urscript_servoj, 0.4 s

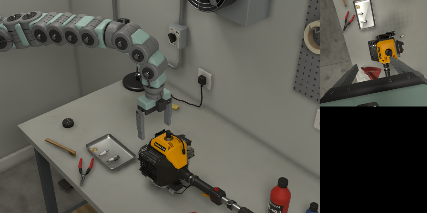R joints -42 35 10 -3 -6 -31 22, 723 311 303, 0 0 -100, 0 100 0, 110. Torso joints 530. Base. Camera 1753 -580 1379, -61 54 -58, 67 74 -1
servoj([-0.7368, 0.6120, 0.1830, -0.0455, -0.0964, -0.5458, 0.3768])
rq_move(0)
set_torso([0.530])
set_base([0.000, 0.000, 0.0000])

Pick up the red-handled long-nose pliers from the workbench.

servoj([-0.7357, 0.6114, 0.1822, -0.0442, -0.0934, -0.5468, 0.3763])
set_base([0.012, -0.103, 0.0342])
